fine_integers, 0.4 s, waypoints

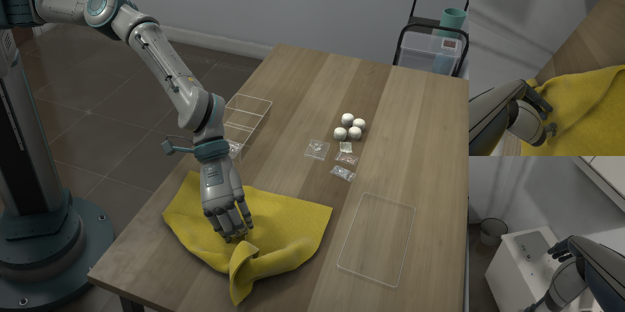R 498 0 354, 0 0 -100, 98 -17 0, 93, tips 15 -10 122, 21 103 119, 4 105 123, -13 105 119, -28 101 98. L 691 585 21, 14 34 -93, -97 24 -6, 16, tips 14 -33 122, 21 -67 123, 4 -60 123, -13 -61 120, -27 -63 108. Camera 1244 466 658, -75 17 -63, 21 98 1
49848,1,35380,-24072,-20181,-15,9310,1482,-972,12204,2128,10338,11906,394,10506,12291,-1256,10535,11947,-2838,10149,9843,69141,58480,2063,-17400,21941,2675,1553,1433,-3314,12250,2133,-6710,12337,401,-6024,12285,-1255,-6078,11955,-2740,-6285,10760

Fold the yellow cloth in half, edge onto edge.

49891,29,35354,-24069,-20181,-2,9310,1481,-970,12204,2128,10337,11907,393,10506,12291,-1256,10535,11947,-2838,10148,9843,69212,58531,1764,-17400,21955,2680,59,1528,-4012,12159,2133,-5910,12237,402,-5237,12285,-1255,-5293,11955,-2775,-5753,10759
